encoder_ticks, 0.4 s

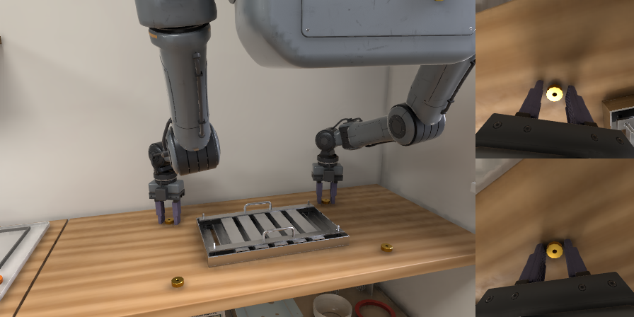R joints 27 7 -7 53 -43 -75 -119, 548 -233 16, 0 0 -100, -28 -96 0, 34. L joints 21 -4 7 61 39 -80 114, 523 290 13, 0 0 -100, -40 -92 0, 40. Torso joints 729. Base. Camera -473 260 458, 95 -18 -26, -19 -98 -3
2356,2133,1969,2651,1561,1192,692,34,2292,1997,2126,2740,2489,1143,3340,40,729,0,0,2048

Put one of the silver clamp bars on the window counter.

2351,2129,1982,2667,1551,1175,703,40,2289,2002,2115,2754,2496,1128,3334,40,729,0,0,2048
